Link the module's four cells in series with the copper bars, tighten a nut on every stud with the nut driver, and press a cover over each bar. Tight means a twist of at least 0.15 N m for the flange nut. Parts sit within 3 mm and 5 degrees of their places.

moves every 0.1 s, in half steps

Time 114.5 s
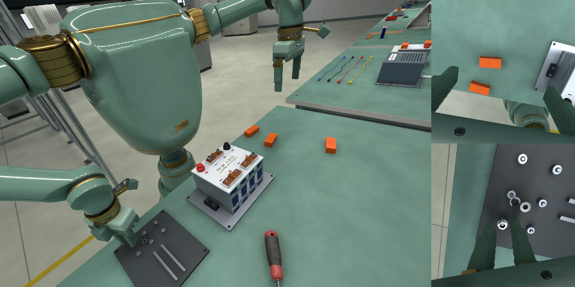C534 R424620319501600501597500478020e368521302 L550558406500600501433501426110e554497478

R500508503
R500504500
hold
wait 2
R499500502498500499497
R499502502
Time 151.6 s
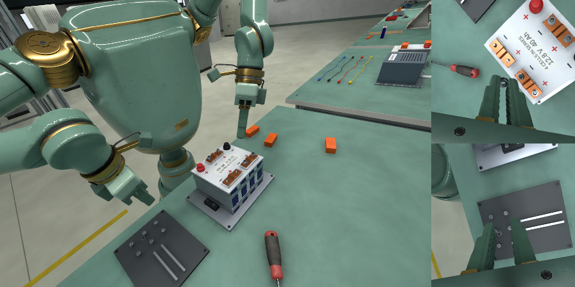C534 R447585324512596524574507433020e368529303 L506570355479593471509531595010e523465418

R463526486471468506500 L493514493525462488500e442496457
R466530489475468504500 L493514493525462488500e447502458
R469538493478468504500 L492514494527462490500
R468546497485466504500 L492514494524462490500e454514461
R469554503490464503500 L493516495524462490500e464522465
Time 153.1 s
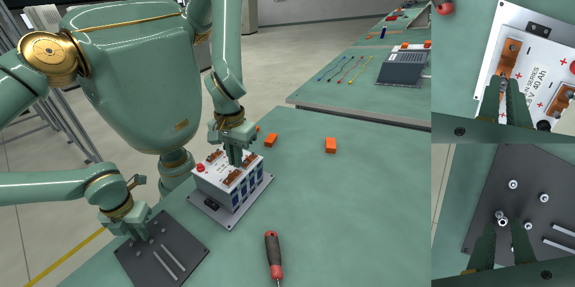C534 R430621323500600502600500491020e364540309 L501589349501600500420501561010e508480397

R500498500 L500512500e508514496
L500504500500500500500
hold
hold
L499500502
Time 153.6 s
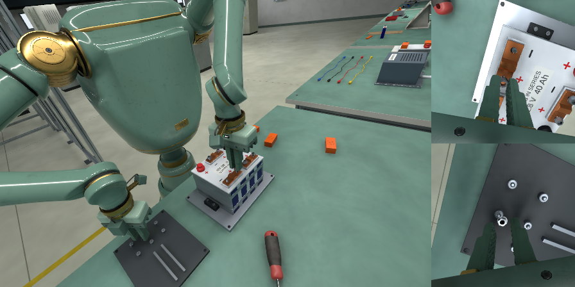C534 R430621323501600502600500490020e364540309 L501590349501600500420501560010e509482397

hold
L500504503e512506501
L500506503
L500506503e513510502
L500506503
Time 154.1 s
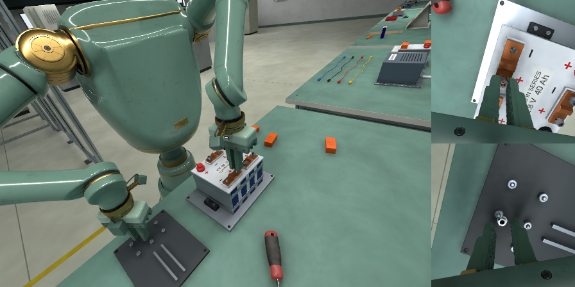C534 R430621323501600502600500490020e364539309 L501592350501600499420501560010e511483397

hold
hold
hold
hold
hold
hold
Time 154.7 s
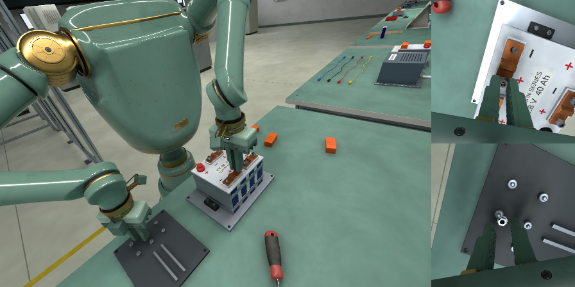C534 R430621323501600502600500490020e364539309 L501592350501600499420501560010e511484397

L498500499e509508501
hold
L499502502e512508504
L500502503
Le512508504
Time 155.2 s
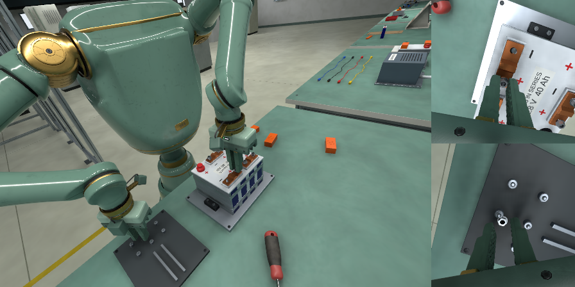C534 R430621323501600502600500490020e364540309 L501592350501600500420501560010e513485398

L500498500e498498499
hold
hold
hold
hold
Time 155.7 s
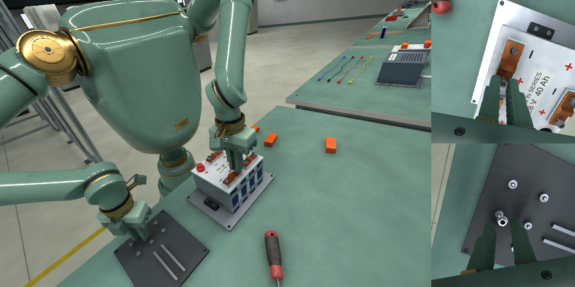C534 R430621323501600502600500490020e364539309 L501592349501600499420501560010e513485398

hold
L499500502
hold
L499502502e510508502
L502502501
L502502501
